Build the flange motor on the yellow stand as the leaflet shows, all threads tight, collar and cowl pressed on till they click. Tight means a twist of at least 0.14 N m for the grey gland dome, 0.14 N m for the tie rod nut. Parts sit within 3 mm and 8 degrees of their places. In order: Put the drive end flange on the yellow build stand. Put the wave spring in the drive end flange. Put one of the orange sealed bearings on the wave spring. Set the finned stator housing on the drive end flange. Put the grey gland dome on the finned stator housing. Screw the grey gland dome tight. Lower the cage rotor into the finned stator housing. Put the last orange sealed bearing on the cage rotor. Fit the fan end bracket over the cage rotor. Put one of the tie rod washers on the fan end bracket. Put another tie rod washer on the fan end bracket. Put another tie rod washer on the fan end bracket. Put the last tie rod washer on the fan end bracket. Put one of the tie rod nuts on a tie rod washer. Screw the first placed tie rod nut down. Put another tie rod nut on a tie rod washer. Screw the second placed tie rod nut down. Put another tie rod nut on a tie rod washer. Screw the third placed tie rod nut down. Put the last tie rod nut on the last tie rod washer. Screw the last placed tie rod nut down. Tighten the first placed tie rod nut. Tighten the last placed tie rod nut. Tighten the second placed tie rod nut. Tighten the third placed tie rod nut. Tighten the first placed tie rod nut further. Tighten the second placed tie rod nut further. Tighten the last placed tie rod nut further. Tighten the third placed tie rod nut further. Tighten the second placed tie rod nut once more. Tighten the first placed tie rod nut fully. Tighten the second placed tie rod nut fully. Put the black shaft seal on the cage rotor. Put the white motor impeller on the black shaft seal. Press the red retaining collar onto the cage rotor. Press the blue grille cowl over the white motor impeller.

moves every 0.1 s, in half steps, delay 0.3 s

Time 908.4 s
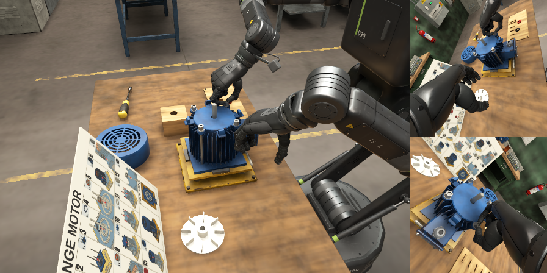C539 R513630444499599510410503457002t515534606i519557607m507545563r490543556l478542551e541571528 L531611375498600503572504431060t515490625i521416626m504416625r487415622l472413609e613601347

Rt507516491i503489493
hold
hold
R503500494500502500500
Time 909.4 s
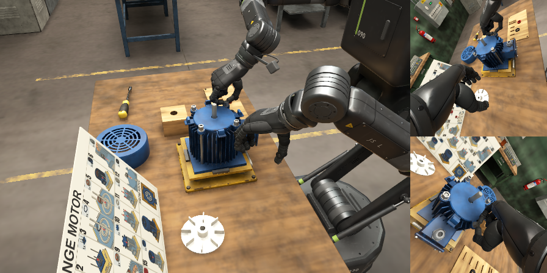C539 R513630445499599511407503463001t516534606i519556607m507545563r490543556l478542551e541571527 L531611375497600503572504431060t515490625i521416626m504416625r487415622l472413609e613601347

hold
Rt505512493i502492495
R503496494t502504498i501497499
R503492498t500499500i500501500
R503490498t500498500
R503488498t500497500i499502499
R504486500t500497500i499503500
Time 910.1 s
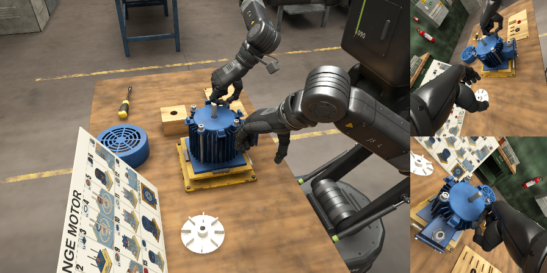C539 R513630445499599510407503465002t517534606i519556607m507545563r490543556l478542551e541571526 L531611375498600503572504431060t515490625i521416626m504416625r487415622l472413609e613601347

R504488502t500495500i499506500m500500502r500499501l500499501
Rt501497500i499506501m500499506r500499502l500500503
Rt501499500r500498506l500499504
R500498504m500500506r500499504l501497504
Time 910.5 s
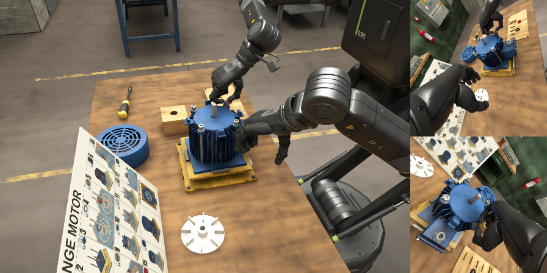C539 R513628444499599510407503464006t516531607i518558606m507545563r490543556l478542551e541570526 L531611375497600503572504431060t515490625i521416626m504416625r487415622l472413609e613601347

Rm500500506l501498505
Ri500501500r500500502l500500503
Rl500500503
Rr500500502
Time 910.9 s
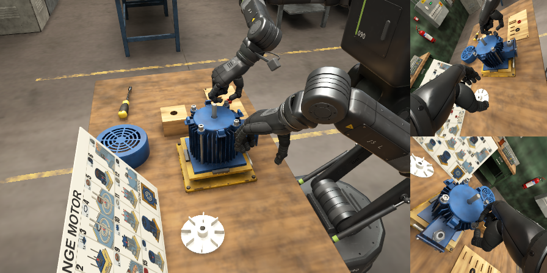C539 R513627445499599510407503464011t517528607i518564607m507544570r490541561l478539556e541570527 L531611375498600503572504431060t515490625i521416626m504416625r487415622l472413609e613601347

Rr500500502
R501496502500498500500r500500502l501500501
R502490503497488499500r500500502
R502482503496476498500r500500502
R502474503494464497500m500500501
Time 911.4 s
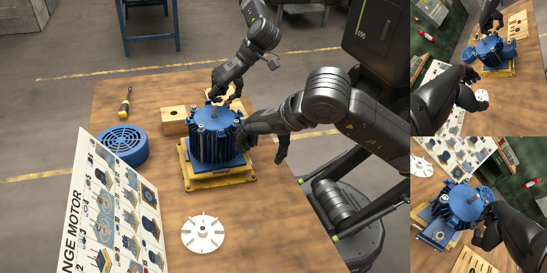C539 R513627445499599511407503464011t517528607i518565607m507544574r490541564l478539559e541570527 L531611375497600503572504431060t515490625i521416626m504416625r487415622l472413609e613601347

R501468502494454497500
R499466503493450495500e506486547
R499466503493450495500e507486540
R500468504493450495500
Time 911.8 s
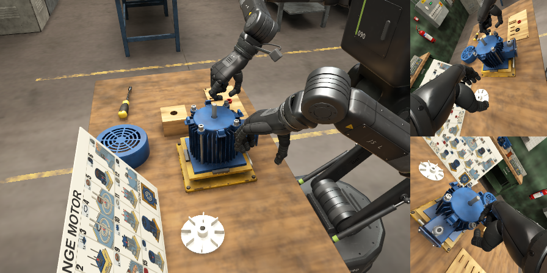C539 R513624444499600507415503447011t517528607i518565607m507544574r490541566l479539560e541569532 L531611375497600503572504431060t515490625i521416626m504416625r487415622l472413609e613601347

R501470506494452494500
R501476506494460494500
R501480502495470496500
R501488502498482497500
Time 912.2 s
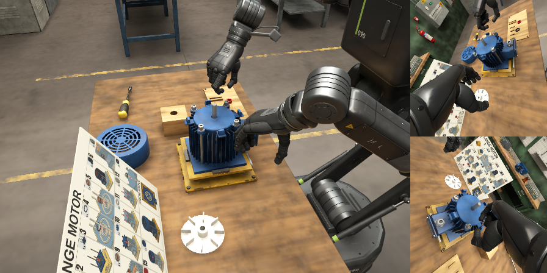C539 R513617444501600503440503420011t517528607i518565607m507544574r490541566l479539560e543567540 L531611375497600503572504431060t515490625i521416626m504416625r487415622l472413609e613601347

R501494502499494498500
hold
hold
hold
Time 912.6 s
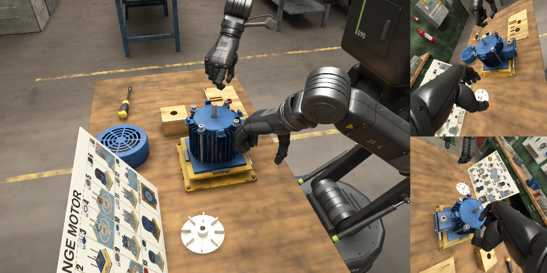C539 R513614444503600501456503410011t517528607i518565607m507544574r490541566l479539560e543567543 L531611375498600503572504431060t515490625i521416626m504416625r487415622l472413609e613601347

hold
R502500503
hold
R502500503
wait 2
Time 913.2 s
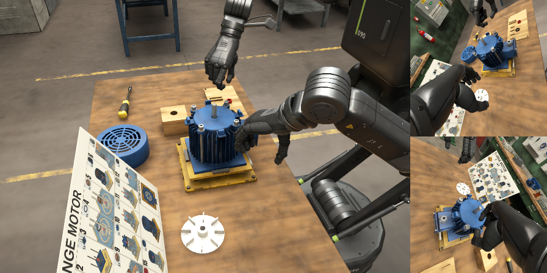C539 R513614444503600501455503411011t517528607i518565607m507544574r490541566l479539560e543567543 L531611375498600503572504431060t515490625i521416626m504416625r487415622l472413609e613601347

Rt501500501i500501503
Rt501494508i498509511
Rt502480516i497524517
Rt501470516i498532513
Rt499470508i500526505
Rt498478501i501514500
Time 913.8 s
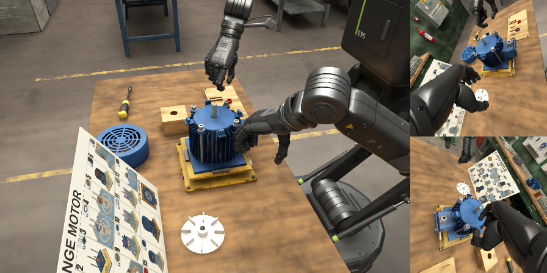C539 R513615444503600501455503411024t518521616i515576620m507544574r490541566l479539560e543567543 L531611375497600503572504431060t515490625i521416626m504416625r487415622l472413609e613601347

Rt497489498i501507498
Rt498495499i500503499
hold
hold
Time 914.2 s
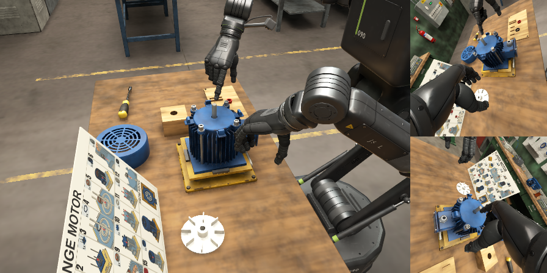C539 R513615444503600501455503411068t517491624i515603625m507544574r490541566l479539560e543567543 L531611375498600503572504431060t515490625i521416626m504416625r487415622l472413609e613601347

hold
R503502501t500505501i500494501
R503504501t500510501i500488501
R504506500t500512501i500489500
R503506501t500513500
R502506499t500512500i500493499
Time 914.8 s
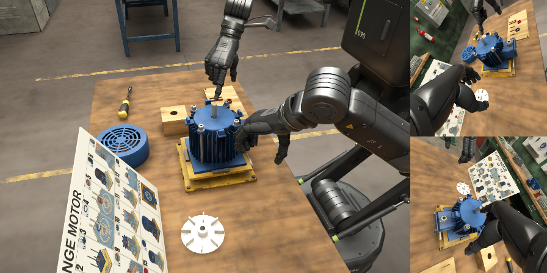C539 R513615444503600501455503411068t515489623i515601625m507544574r490541566l479539560e543567543 L531611375497600503572504431060t515490625i521416626m504416625r487415622l472413609e613601347

R502508499t499512500i499489500
R503512498t500513500i500487500
R503518498t500511500i500488500
R503526498t500510500i500488500
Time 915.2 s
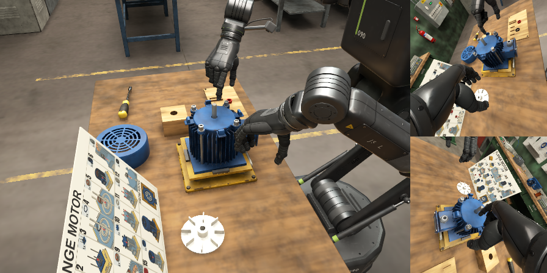C539 R514617444504600501455503411044t516507624i515587625m507544574r490541566l479539560e543569542 L531611375498600503572504431060t515490625i521416626m504416625r487415622l472413609e613601347

R503530501t500509500i500489500
R501520502t500509500i500495500
R501506502t500501499i500496499
Rt501514496i502483495m500500498r500500498l500500498
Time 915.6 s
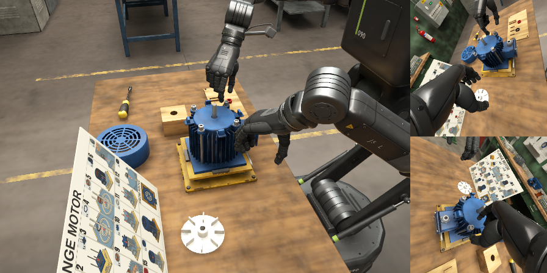C539 R514621443504600501455503411025t515519624i515573625m507544574r490541566l479539560e543571542 L531611375497600503572504431060t515490625i521416626m504416625r487415622l472413609e613601347

Rt500502500i500499500m499500500r500499500l500499500
Rt500510498i501493498m500500499r500500499l500500499
Rt499495502i499508503m500500501r500500501l500500501
R502498503500502500500t499497501r500500501
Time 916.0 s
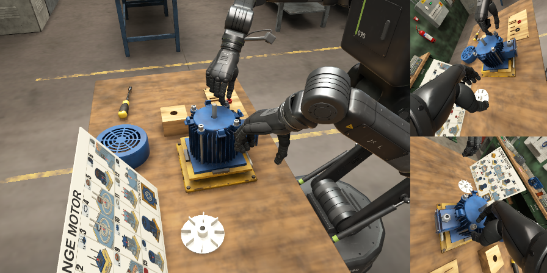C539 R514624443503600501455503411006t516530623i516558623m507544574r490541565l479539559e543572542 L531611375497600503572504431060t515490625i521416626m504416625r487415622l472413609e613601347

R502506503500504500500i499506502e499496498
R504514502500506500500
R503512501
R503502501500504500500
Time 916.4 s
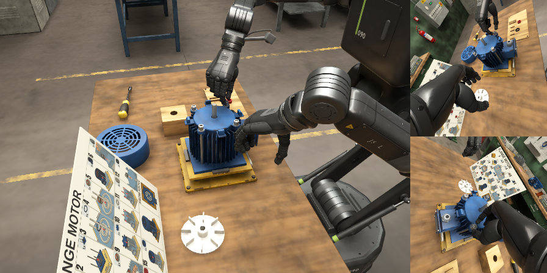C539 R514624443504600501454503411010t515529624i515564626m506544574r490540566l478539560e543572542 L531611375498600503572504431060t515490625i521416626m504416625r487415622l472413609e613601347

hold
hold
hold
hold
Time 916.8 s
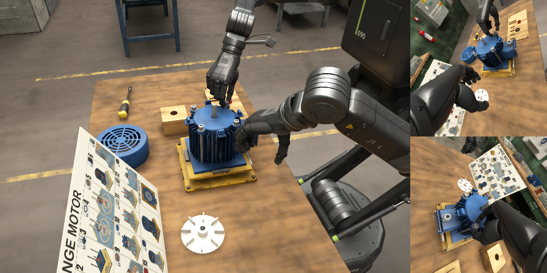C539 R514626443504600501452503412011t515528624i515565626m507544574r490540566l478539560e543572542 L531611375497600503572504431060t515490625i521416626m504416625r487415622l472413609e613601347

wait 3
Rt500505500i500494500
R502498503500502500500
hold
Rt501501500i501496499
R501498502500502500500t501506499i501492498m500500498r500501498l501500498
Rt500499500i500498500m499500500r500501500l501500500
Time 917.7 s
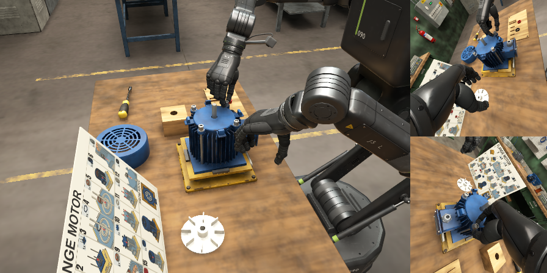C539 R514626443504600501451503413006t515531624i515561626m507544574r490540566l478539560e543572541 L531611375498600503572504431060t515490625i521416626m504416625r487415622l472413609e613601347

R504498502t500503499i501495498m500500499r500500499l500500499
Rt500501500i500501500m500500501r500500501l500500501
Rt500501500
Rt500499500
